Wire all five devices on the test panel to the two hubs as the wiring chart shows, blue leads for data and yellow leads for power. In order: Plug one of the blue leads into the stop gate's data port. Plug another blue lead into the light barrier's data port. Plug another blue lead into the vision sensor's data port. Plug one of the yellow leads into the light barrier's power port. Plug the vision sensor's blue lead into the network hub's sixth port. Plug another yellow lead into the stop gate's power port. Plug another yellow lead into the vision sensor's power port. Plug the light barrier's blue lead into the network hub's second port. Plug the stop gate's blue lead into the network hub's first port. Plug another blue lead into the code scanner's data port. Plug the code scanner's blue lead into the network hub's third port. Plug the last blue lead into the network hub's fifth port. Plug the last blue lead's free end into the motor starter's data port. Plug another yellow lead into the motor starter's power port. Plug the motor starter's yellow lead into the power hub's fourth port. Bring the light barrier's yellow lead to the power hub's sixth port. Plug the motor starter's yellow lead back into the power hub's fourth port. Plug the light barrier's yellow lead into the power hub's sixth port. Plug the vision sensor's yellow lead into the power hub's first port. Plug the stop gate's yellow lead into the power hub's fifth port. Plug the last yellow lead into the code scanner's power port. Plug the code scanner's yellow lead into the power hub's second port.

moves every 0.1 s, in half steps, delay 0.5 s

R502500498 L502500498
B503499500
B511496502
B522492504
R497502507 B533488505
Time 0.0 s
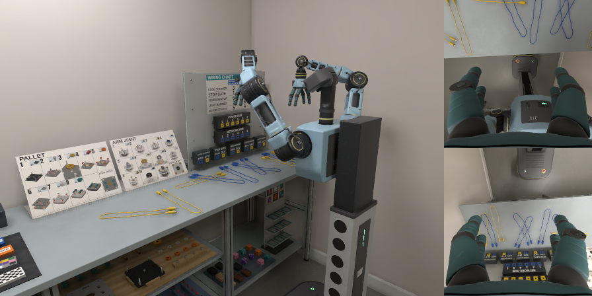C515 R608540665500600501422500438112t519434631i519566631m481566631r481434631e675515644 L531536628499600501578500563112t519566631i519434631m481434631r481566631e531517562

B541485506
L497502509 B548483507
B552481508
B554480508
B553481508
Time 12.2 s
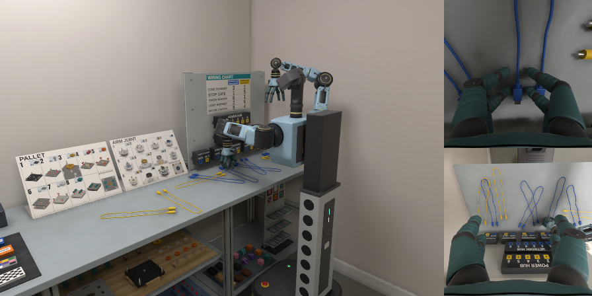C515 R583541716500600501425500433112t519434631i519566631m481566631r481434631e652515699 L507650713504600496419500441022t519519631i519481631m481480631r481520631e501571641

Lt500495500i500505500
Lt500495500i500505500
Lt500496500i500505500
Lt500494500i500505500
Li500506500m500501500
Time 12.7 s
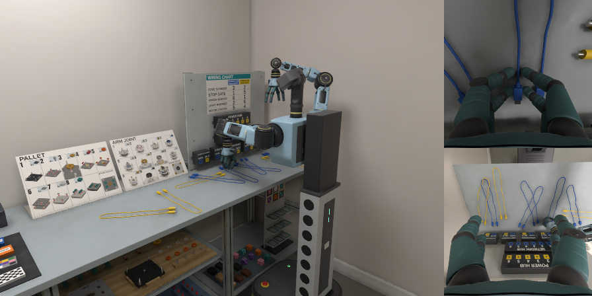C515 R583540716500600501425500433112t519434631i519566631m481566631r481434631e652515699 L507649713504600496419500441007t519511631i519488631m481485632r481515632e501571641

Lt500494499i500507499
Lt500489494i500517492m500514495r500486495
Lt500478487i500531480m500530485r500470485
Lt500470479i500542466m500540473r500460473
Li500541466r500461473
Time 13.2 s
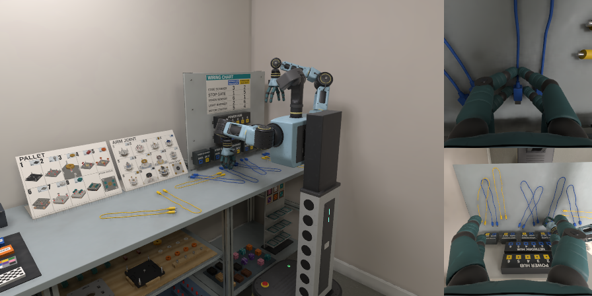C515 R583541716500600501425500433112t519434631i519566631m481566631r481434631e652515699 L507650713504600496419500441000t519506632i519492632m481484631r481516631e501571641

Lt500472480
Lm500538473
L499492496
L499470496
L499444496502498502500
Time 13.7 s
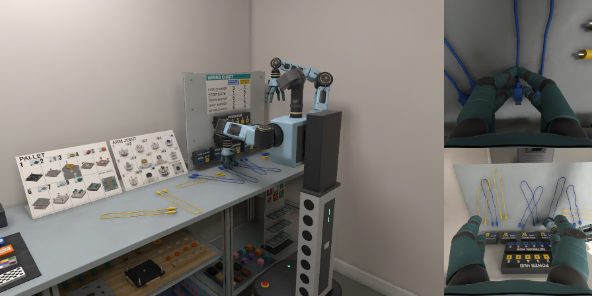C515 R583541716500600501425500433112t519434631i519566631m481566631r481434631e652515699 L507650713504600496419500441000t519503632i519493633m481487631r481513631e501571641

L501418492502494502500
L500410488505490503500
L493422483507484505500e483446472
L487450484507482507500e486460476
L483490495
L485516504502492502500
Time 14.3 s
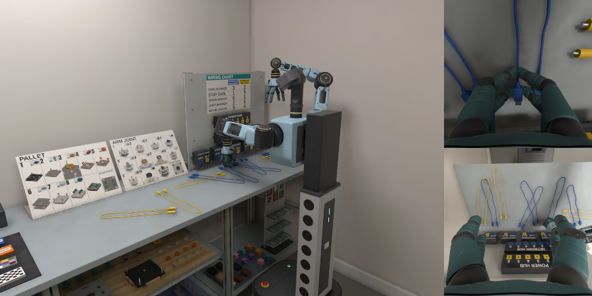C515 R583541716500600501425500433112t519434631i519566631m481566631r481434631e652515699 L507646713503600496419500441000t519502631i519493633m481487631r481513631e500569640

hold
L494510503
hold
hold
hold
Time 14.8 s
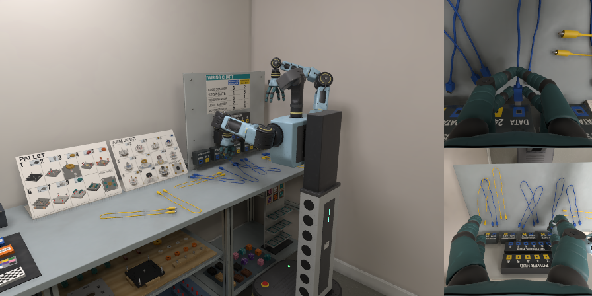C515 R583540716500600501425500433112t519434631i519566631m481566631r481434631e652515699 L505633711500600501426500433000t519502631i519493633m481487631r481513631e497560635

hold
L488502512500504500500
L478504526498506500500
L472504531
L475504524
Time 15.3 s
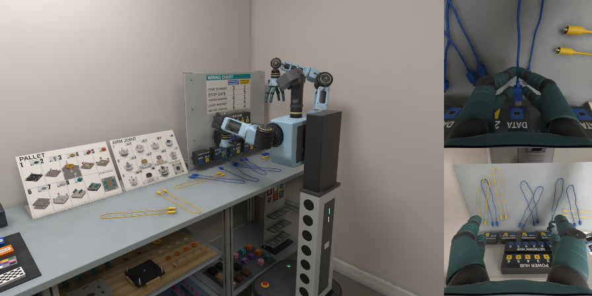C515 R583540716500600501425500433112t519434631i519566631m481566631r481434631e652515699 L504635712500600501426500432000t519502631i519493633m481487631r481513631e497562636

L484502515
hold
hold
hold
hold
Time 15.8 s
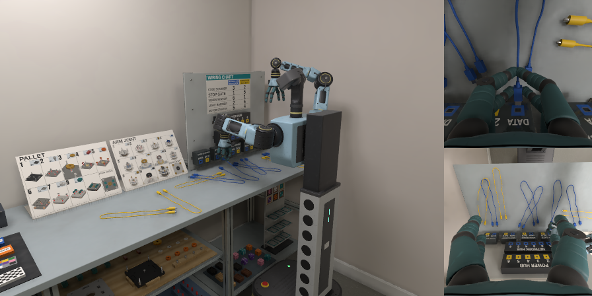C515 R583540716500600501425500433112t519434631i519566631m481566631r481434631e652515699 L501636716500600500425500434000t519502631i519493633m481487631r481513631e499565639

L500498498
L498498500
L494498503
L493496505502500502500
L493494507
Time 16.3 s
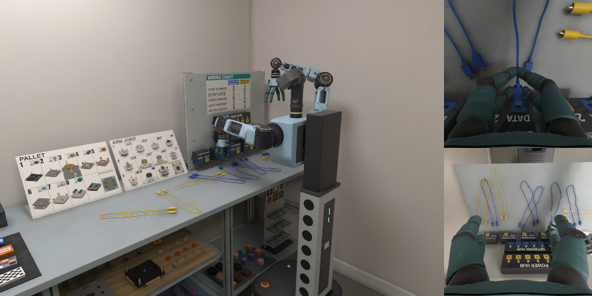C515 R583540716500600501425500433112t519434631i519566631m481566631r481434631e652515699 L499636718500600500425500434000t519502631i519493633m481487631r481513631e501566641

L493494507505500503500
L493494505505500505500
L491494506507500505500
L489496506507500505500
L489496508
L489496508
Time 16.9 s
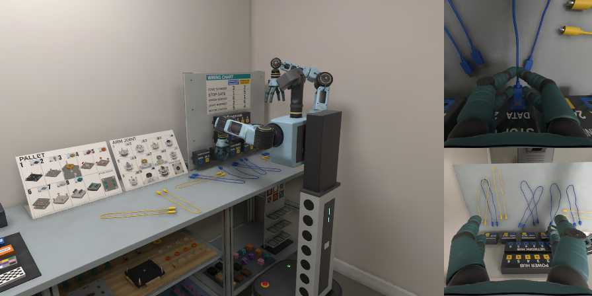C515 R583541716500600501425500433112t519434631i519566631m481566631r481434631e652515699 L498636719499600500425500434000t519502631i519493633m481487631r481513631e502567642

L487498510
L486498512
hold
L491498506
hold
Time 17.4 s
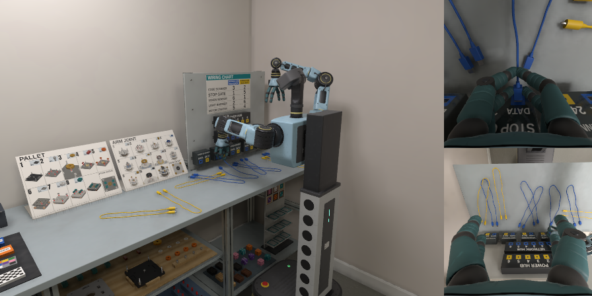C515 R584540716500600501425500433112t519434631i519566631m481566631r481434631e651515699 L497635720497600503425500434000t519502631i519493633m481487631r481513631e502566642

hold
hold
hold
L498500500500500500500
hold
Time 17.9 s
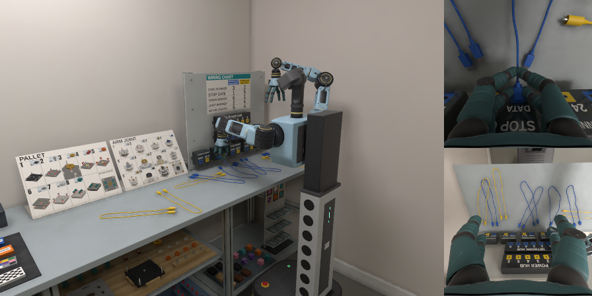C515 R584540716500600501425500433112t519434631i519566631m481566631r481434631e651515699 L496635721497600504425500434000t519502631i519493633m481487631r481513631e503568643

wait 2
L500500498
hold
L500500500500500500500
hold
L500498498
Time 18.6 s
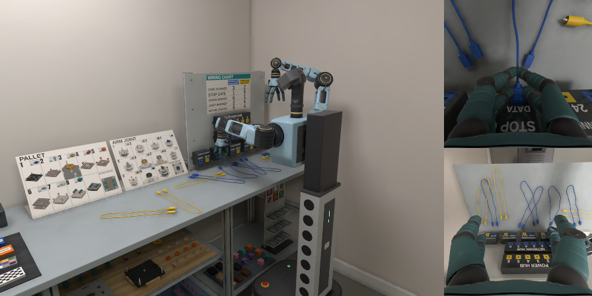C515 R583540716500600501425500433112t519434631i519566631m481566631r481434631e651515699 L496635721497600503425500434000t519502631i519493633m481488631r481513631e503568643

hold
hold
hold
Lt500473481
L496498503502500502500t500481487i500532476m500531481r500469481
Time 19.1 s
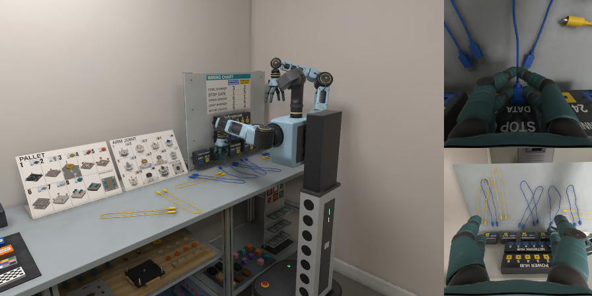C515 R583540716500600501425500433112t519434631i519566631m481566631r481434631e651515699 L496635721497600503425500434000t519502631i519493633m481488631r481513631e503567643

L491498506503500504500t500500496i500510492m500512494r500488494
L491498506t500515500i500490498m500495500r500505500
L491498506t500517500i500486499m500492500r500507500
Lt500515501i500485501m500492500r500508500
Lt500507501i500491501r500505501
Lt500501500i500497500m500498500r500502500
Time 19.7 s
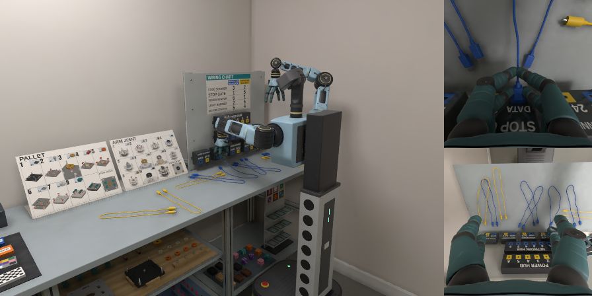C515 R583540716500600501425500433112t519434631i519566631m481566631r481434631e651515699 L496635721497600503425500434000t519503631i519493632m481487631r481513631e503567643

Lt500499500
Lt500499500m500501500r500499500
L501496496
L506484485
L511466470502500500500
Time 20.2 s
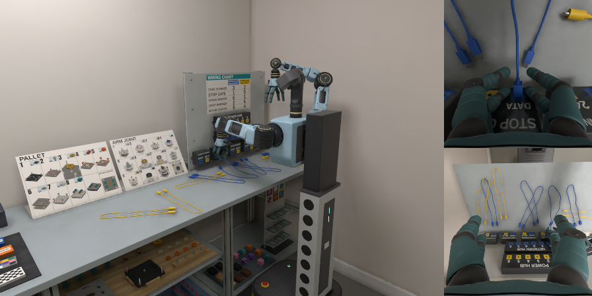C515 R583541717500600501425500433112t519434631i519566631m481566631r481434631e651515699 L495635723496600504425499434025t519521631i519480631m481479631r481521631e504568643

L510448446502500502500
L500436421504500501500
L481434392505500503500e430436394
L465440370507500503500e429440370
L452446352507498505500e434450351
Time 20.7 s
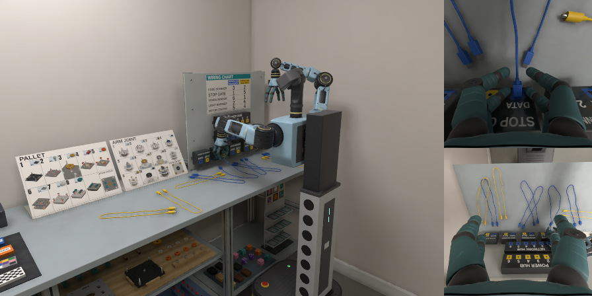C515 R583541717500600501425500433112t519434631i519566631m481566631r481434631e652515699 L495634722496600504425499434024t519520631i519480631m481479631r481520631e503567643

L445448343507498505500e444466337
L440450337505498505500e457482329
L439454335505498505500e472498324
L440454337505498505500e488514324
L441454343505498507500
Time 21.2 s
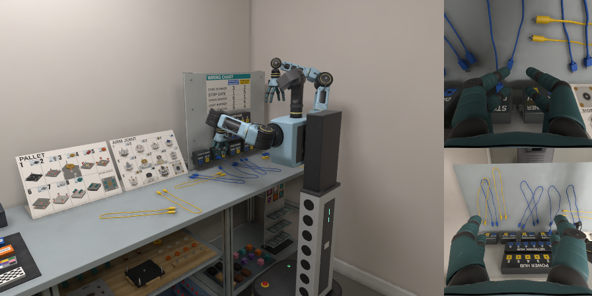C515 R583541716500600501425500433112t519434631i519566631m481566631r481434631e652515699 L491621700492599509425500434024t519520631i519480631m481479631r481520631e487553618

L445456355505498505500
L449458368503498506500
L458466385503498506500
L464470400
L473476419501500504500
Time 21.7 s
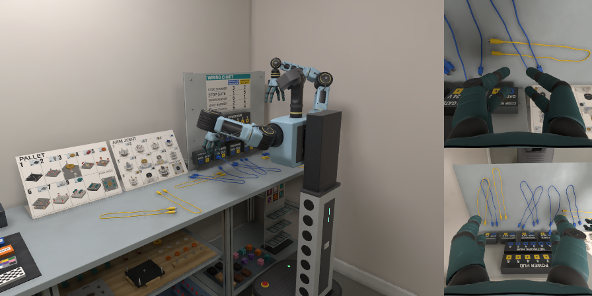C515 R583540716500600501425500433112t519434631i519566631m481566631r481434631e652515699 L479612670488598515425501433024t519520631i519480631m481480631r481520631e481551588

L479482434501500504500
L489488457
hold
hold
hold
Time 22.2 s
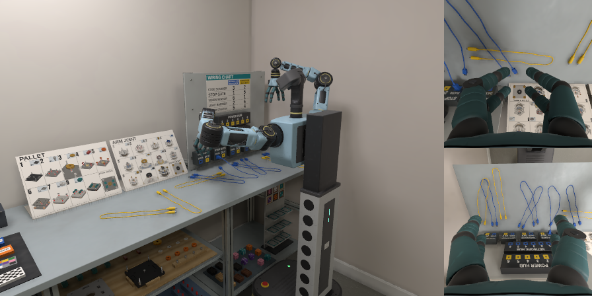C515 R583540716500600501425500433112t519434631i519566631m481566631r481434631e651515699 L469604645484597519426501433024t519520631i519480631m481480631r481520631e485562560

hold
hold
hold
hold
hold
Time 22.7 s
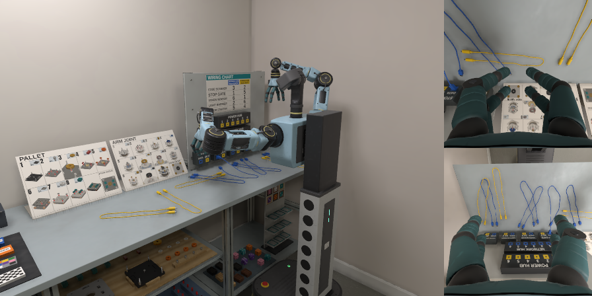C515 R583540716500600501425500433112t519434631i519566631m481566631r481434631e651515699 L467602638483597519426500433024t519520631i519480631m481480631r481520631e488567553

L504498501
hold
hold
L502498500
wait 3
R502500498499496504500
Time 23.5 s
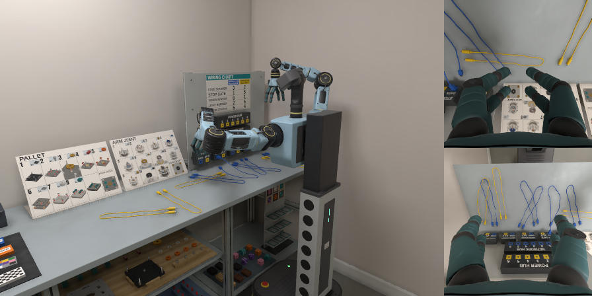C515 R583540716500600501425501433112t519434631i519566631m481566631r481434631e651515699 L467602638483597519426500433024t519520631i519480631m481480631r481520631e488567553

R499502496493490509500e509504505
R497504494489482518500e519508505
R493506493482474527500e528512508
R488504490480464538500e536518510
R483500484475456548500e545526513
R477494481476450563500e553534516
R473482480474448577500e559542517
R470470478476446591500e566552520
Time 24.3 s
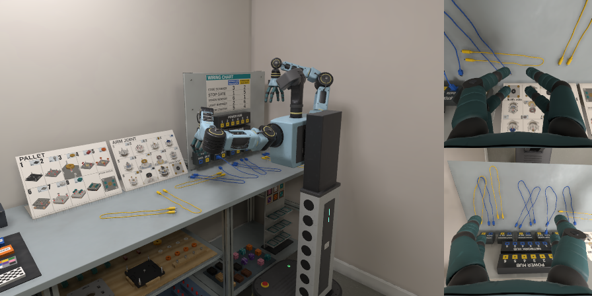C515 R582541716496600498429495430112t519434631i519566631m481566631r481434631e653515699 L467602638483597519426500433024t519520631i519480631m481480631r481520631e488567553

R469452483478448605500e569562524
R470434489484456618500e569572526
R474418502486468630500e567584528
R483404519489484637500e564596530
R492400540492502639500e556606534
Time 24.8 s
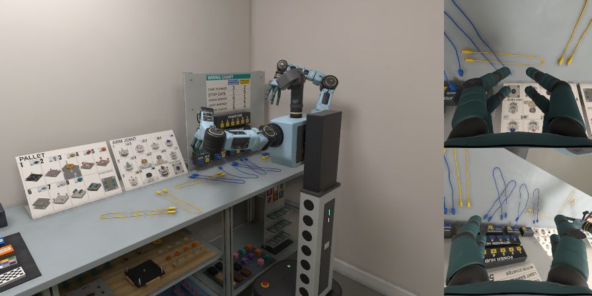C515 R578541713465590475462462416112t519434631i519566631m481566631r481434631e662521702 L467602638483597519426500433024t519520631i519480631m481480631r481520631e488567553

R500406563491522633500e545616539
R503424585485540620500e531622542
R500456601479556600500e517630544
R485500610473566573500e499634547
R455552602465570536500e480638550
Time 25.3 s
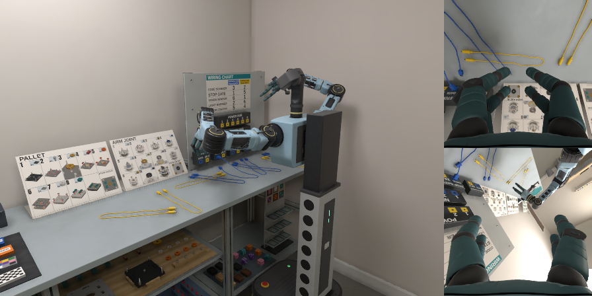C515 R570527711421535450530450419112t519434631i519566631m481566631r481434631e676536707 L467602638483597519426500433024t519520631i519480631m481480631r481520631e488567553

R417610574459560494500e456630554 Le502498500
R388654532455538457500e444602553
R383672490453514431500e438562546
R397670462455500420500e445526539
R421666448456494416500e454492532
